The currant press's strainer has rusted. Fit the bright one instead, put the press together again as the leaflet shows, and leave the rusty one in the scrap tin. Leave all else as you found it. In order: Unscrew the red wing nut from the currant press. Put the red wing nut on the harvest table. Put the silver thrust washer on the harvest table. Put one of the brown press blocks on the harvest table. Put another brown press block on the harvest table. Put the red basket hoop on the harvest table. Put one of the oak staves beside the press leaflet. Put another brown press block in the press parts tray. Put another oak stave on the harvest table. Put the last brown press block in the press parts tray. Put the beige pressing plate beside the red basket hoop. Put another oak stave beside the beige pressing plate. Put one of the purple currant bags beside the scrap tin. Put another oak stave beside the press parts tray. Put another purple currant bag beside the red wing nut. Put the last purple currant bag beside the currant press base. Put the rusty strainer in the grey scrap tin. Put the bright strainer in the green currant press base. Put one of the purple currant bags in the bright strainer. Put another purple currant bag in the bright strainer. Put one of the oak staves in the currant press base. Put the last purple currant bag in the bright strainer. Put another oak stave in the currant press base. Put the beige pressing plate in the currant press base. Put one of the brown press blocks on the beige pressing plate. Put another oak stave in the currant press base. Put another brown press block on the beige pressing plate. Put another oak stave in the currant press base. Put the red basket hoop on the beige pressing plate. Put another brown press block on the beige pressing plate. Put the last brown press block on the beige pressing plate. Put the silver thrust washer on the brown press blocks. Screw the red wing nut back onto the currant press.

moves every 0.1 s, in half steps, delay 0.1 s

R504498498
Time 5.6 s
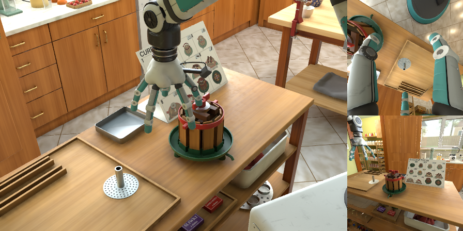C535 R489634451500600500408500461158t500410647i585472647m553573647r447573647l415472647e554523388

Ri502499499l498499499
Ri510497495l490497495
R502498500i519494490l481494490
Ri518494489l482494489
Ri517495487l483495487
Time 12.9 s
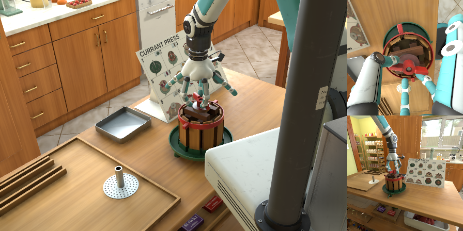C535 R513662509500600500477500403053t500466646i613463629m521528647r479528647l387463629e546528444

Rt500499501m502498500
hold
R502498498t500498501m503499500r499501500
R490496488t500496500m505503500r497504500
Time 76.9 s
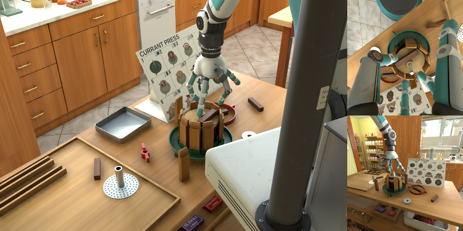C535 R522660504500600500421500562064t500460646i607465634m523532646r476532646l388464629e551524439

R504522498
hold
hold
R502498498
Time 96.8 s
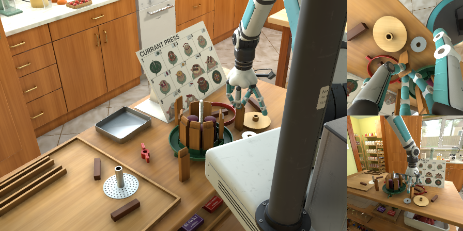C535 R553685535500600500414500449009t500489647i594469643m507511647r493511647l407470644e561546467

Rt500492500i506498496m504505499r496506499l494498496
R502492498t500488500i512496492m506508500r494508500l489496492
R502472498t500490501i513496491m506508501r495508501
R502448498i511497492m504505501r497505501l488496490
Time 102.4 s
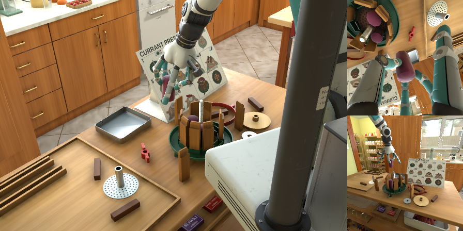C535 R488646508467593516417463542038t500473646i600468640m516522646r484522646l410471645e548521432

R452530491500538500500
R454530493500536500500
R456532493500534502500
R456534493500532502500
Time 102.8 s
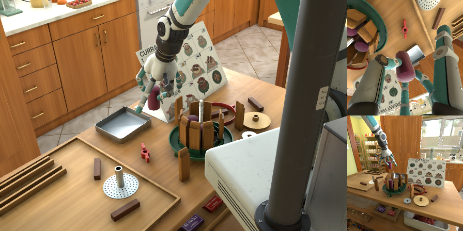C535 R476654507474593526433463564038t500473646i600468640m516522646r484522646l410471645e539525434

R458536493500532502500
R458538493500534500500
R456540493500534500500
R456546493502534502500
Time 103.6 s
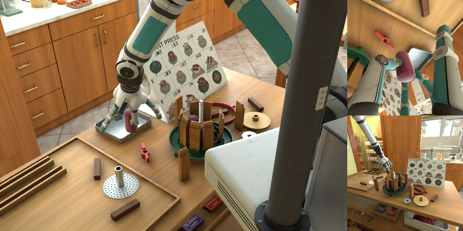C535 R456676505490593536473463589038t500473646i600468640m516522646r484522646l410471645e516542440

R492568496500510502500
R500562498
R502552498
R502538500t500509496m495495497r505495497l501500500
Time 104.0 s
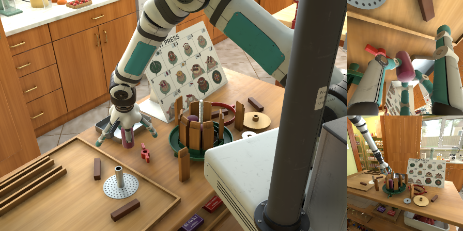C535 R452692504493593536481463591038t500473646i600468640m516522646r484522646l410471645e508554443

R504522498t500502499m499499499r501499499l501500500
R502506498t500499500m500501500r500501500l499500500
R504502498l499500500
Rt500498500m500499500r500499500
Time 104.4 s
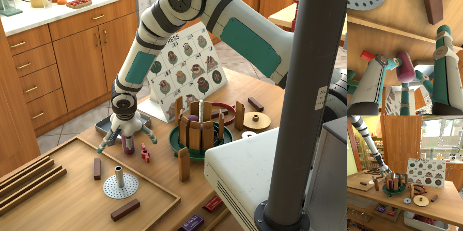C535 R452698505492593537480463591041t500473646i600468640m517524646r483524646l410471645e507558445

Rm501500500r499500500
Rt500496500m502502500r498502500
Rt500492500i505498496m505506500r495506500l491497495
R502486498t500492500i506498495m504506500r495506500l485495491
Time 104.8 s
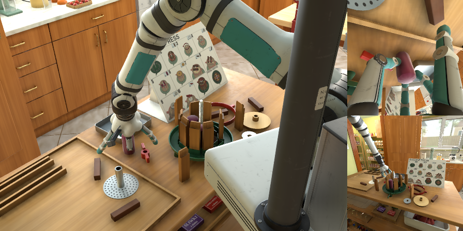C535 R452698505492593536480463591046t500469646i600468640m518525646r481525647l409471644e507558445

R502466498i506498495r497505500l485495490
R504440498i508497493r499502500l488496491
R504414500i508498493l491497493
R512404494498504500500i506498495l494498495
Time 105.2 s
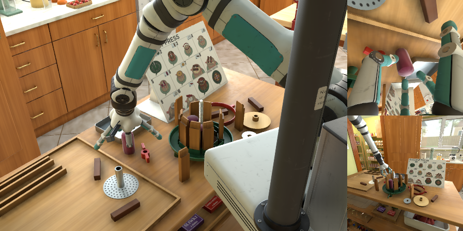C535 R452691504492593536481463591059t500463646i606465635m522530647r478530647l394466635e509553443

R531412479494510498500l497499497
R555430464490516498500t500502500m498498500r502498500
R581448452484524498500t500506500m496495500r504495500
R598464449480530499500t500509500m494492500r506492500
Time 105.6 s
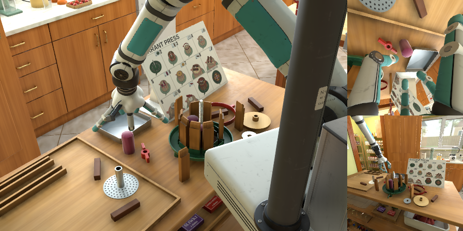C535 R459673500495594533487466593058t500463646i613463629m522530647r478530647l388464630e518539437

R607474457478532499500t500510500m493491500r506491500
R613480471476532499500t500511500m494491500r506491500
R620488486476532501500t500503499m498497499r502497499
R618494498478532503500t500499500m499499500r501499500
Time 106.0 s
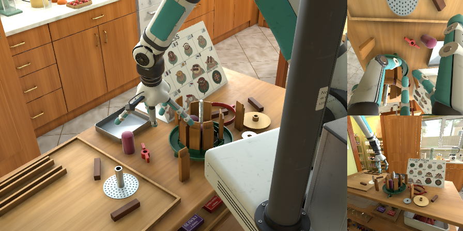C535 R485666490501599516512484598032t500476646i613463629m514519647r485520647l388464629e534527434

R610496509480530503500t500501500m499498500r502498500
R592496513482524503500t500503499m498498499r502498499
R568498510488516502500t500508497i498501502m496494497r504494497l504501503
R542500507494510502500t500501501i500500499m499499500r501499500l499500500
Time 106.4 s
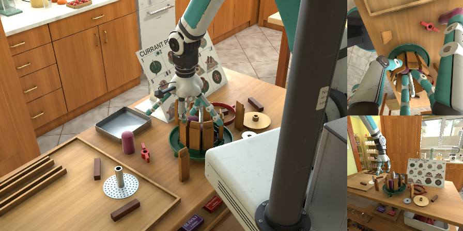C535 R505666492501600503530497595029t500477646i613463629m513518646r487518646l388464629e542525436

R518498501t500499501i500500499
Rt500503499i499501501m498497499r502497499l502500502
R502498498t500499501i502500499m501501501r499501501l500499500
Rt500503499i500500501m499498499r501498499l501500501
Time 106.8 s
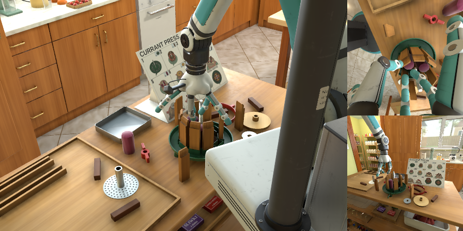C535 R510666493500600500535500594024t500480645i611464630m511516646r488516646l388464630e545524437

R504508500t500498501i501499499m502502501r499502501l498500498
R504526500t500499501l499500499
R502538498t500501501m499499501r501499501
R502540498t500504501m498497501r502497501
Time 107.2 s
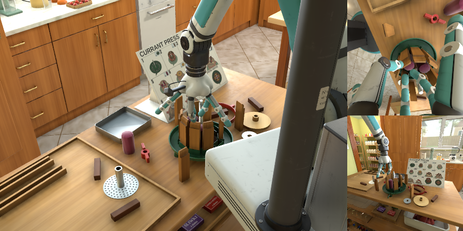C535 R510668493500600500535500594025t500480646i612463629m512516646r488516646l388464630e543526439

R502530498t500505500m497496500r503496500
R502514498t500505500m497496500r503495500
R502504500t500505500m496495500r503495500
Rt500505500r503495500
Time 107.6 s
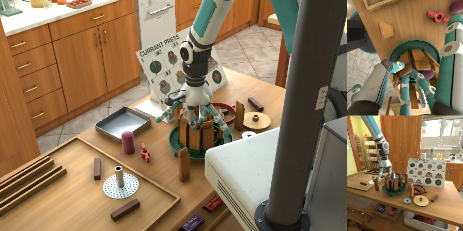C535 R510675493500600500535500594014t500485647i613463629m509512647r491512647l387463629e541529443

R504500500t500505500m496495500r504495500
Rt500502499m496495499r504495499
Rt500503498m497497498r503497498
Rt500510494i498501502m495493494r505493494l504501504
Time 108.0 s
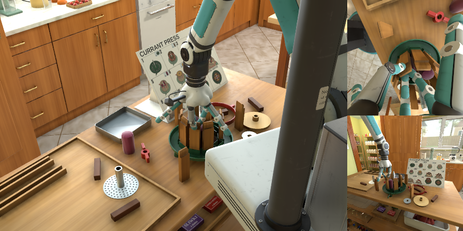C535 R510676493500600500535500594007t500488648i613463629m507509648r493509648l387463629e541529443

Rt500516490i495502505m492489490r509489490l506502505
R502488500t500517490i494502505m491488490r509488490l506502505
R502470498i494502505l506502505
R500456494i494502505l506502505
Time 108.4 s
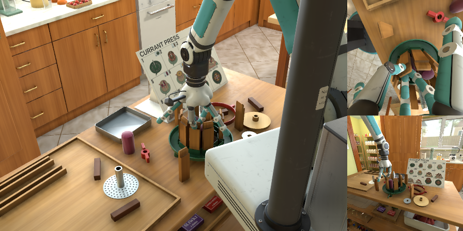C535 R510675493500600500535500594005t500489646i609465633m506508646r494508646l393465634e541529443

R498452484i494502505l506502505
R487462472i494502505l506502504
R473480457
R449492456
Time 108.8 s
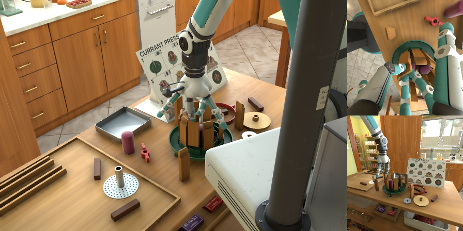C535 R507665488500600500535500594005t500490646i601467639m506508646r494508647l400468640e543523434

R415498467498498500500l504501503
R393500471498496500500l505502503
R387502459500496500500l503501502
R400506437500496502500l499500499
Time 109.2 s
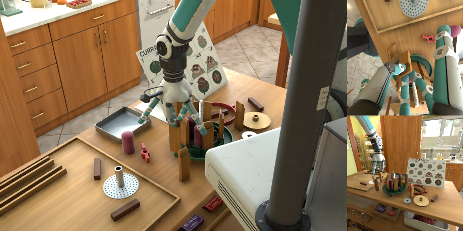C535 R487666480501600500533500594005t500490646i600468640m506508646r494508646l405469643e533527432

R431508408500496502500l500500499
R467512391500496502500
R500516384500496502500l503501502
R519526393498496502500t500516490l505502503
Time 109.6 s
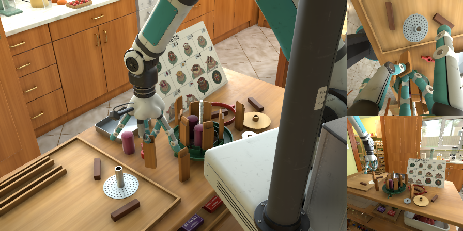C535 R474668463501600501530499595005t500490646i600468640m506508646r494508646l406469643e528526426

R519542417
R512552448l502500501
R505550478
R504538496t500509495m495494496r505493496l500500499
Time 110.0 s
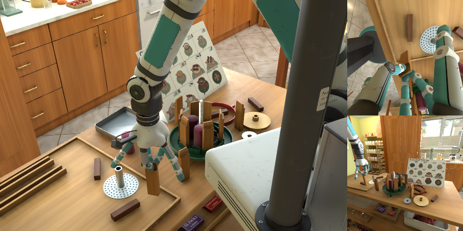C535 R477677444500600500529500596005t500490646i600468640m506508646r494508646l410471645e524527420

R504520500t500501500m499499500r500499500l500501500
R502506500t500499500m501500500r500501500
Rm500500499r500500499
Rt500500499m500500499r500500499
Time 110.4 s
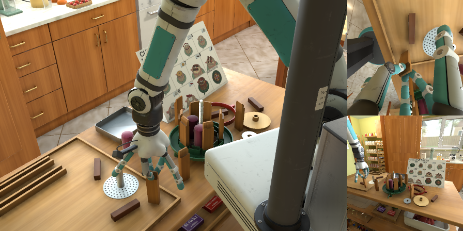C535 R477682444500600500529500596008t500488647i600468640m507509647r493509647l409471645e520530422

Rt500499499m500501499r499501499
Rt500496499m502503499r498503499
R504496498t500491499i506498495m504506500r496506500l489496494
R504480498t500490500i510497492m506508500r494509500l487495492
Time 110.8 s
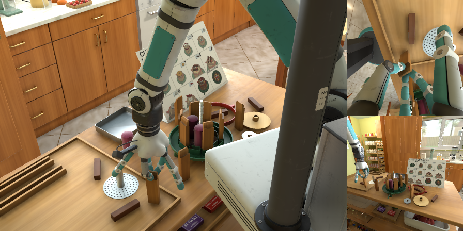C535 R477683444500600500529500596011t500486646i600468640m508511646r492511646l409471645e520530422

R504460500t500492501i510497492m505507501l488496492
R506438502i508498493
R508424504502498500500i504498496l488496490
R521426527504498498500i503499497
